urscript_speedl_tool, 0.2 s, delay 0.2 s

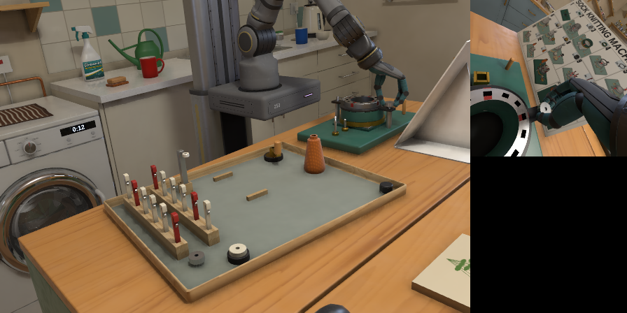R 379 307 1093, 0 100 1, 98 1 -21, 18, tips 13 23 104, 18 54 105, 3 54 105. Base. Camera 1264, -3 36 93, 100 9 0

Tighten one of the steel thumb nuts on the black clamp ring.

speedl(in_tool([-0.002, -0.002, 0.007, 0.02, 0.01, 1.47]), a=5)
rq_move(243)
set_thumb([0.000, 0.000, 0.000])
set_index([0.000, 0.000, 0.000])
set_middle([0.000, 0.000, 0.000])
set_base([0.000, 0.000, 0.00])
